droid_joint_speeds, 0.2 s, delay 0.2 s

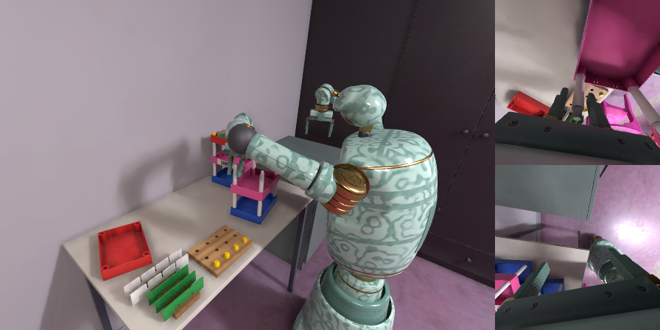R joints 146 77 -105 116 -124 141 -124, 398 -384 302, 0 0 -100, -94 -34 0, 110. L joints 125 18 -109 82 -116 120 -63, 551 145 215, -5 30 -95, -99 -15 0, 36. Torso joints 227. Base. Camera -13 863 679, 52 -75 -42, -81 -58 4

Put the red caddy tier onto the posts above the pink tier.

[0.00, -0.01, 0.00, 0.00, 0.00, 0.00, 0.01, 0.00, 0.25, 0.00, -0.06, -0.10, 0.09, 0.17, -0.27, 0.67, 0.000, 0.000, 0.000, 0.00]
